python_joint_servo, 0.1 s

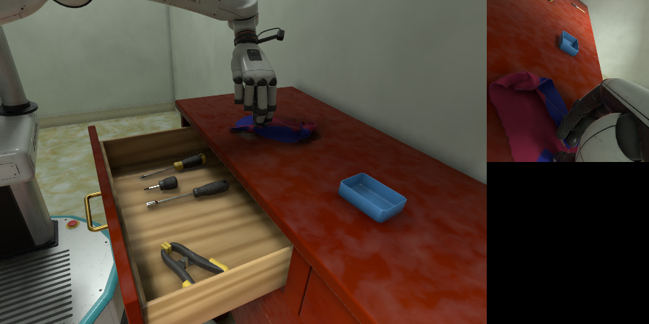R joints -91 63 41 -73 107 75, 200 731 782, 5 -1 -100, 97 -22 6, 17, tips 21 48 176, 33 86 178, 9 86 178, -14 57 94, -30 56 85. Torso joints 380. Camera 851 318 1111, -74 42 -52, 47 88 5
arm.servo_j([-1.582, 1.099, 0.711, -1.270, 1.860, 1.312])
arm.gripper.move(0.017)
arm.move_thumb(0.021, 0.048, 0.176)
arm.move_index(0.033, 0.086, 0.178)
arm.move_middle(0.009, 0.086, 0.178)
arm.move_ring(-0.014, 0.057, 0.094)
arm.move_little(-0.030, 0.056, 0.085)
torso.move(0.380)

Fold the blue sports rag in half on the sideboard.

arm.servo_j([-1.571, 1.079, 0.750, -1.240, 1.824, 1.332])
arm.gripper.move(0.024)
arm.move_thumb(0.021, 0.042, 0.176)
arm.move_index(0.033, 0.090, 0.178)
arm.move_middle(0.009, 0.090, 0.178)
arm.move_little(-0.030, 0.055, 0.085)
